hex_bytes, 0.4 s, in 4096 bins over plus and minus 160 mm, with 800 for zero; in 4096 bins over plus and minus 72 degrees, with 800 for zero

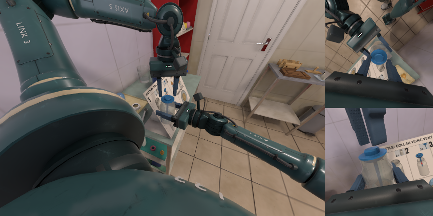R 5 309 343, -85 10 51, 52 0 86, 64. L 19 227 336, 2 100 -1, -100 2 -7, 42. Base. Head 50 42. Camera 538, 0 67 74, 100 0 0

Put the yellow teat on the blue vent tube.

80080080080080080082C5B0AD571D7F87F564282D800800800800800
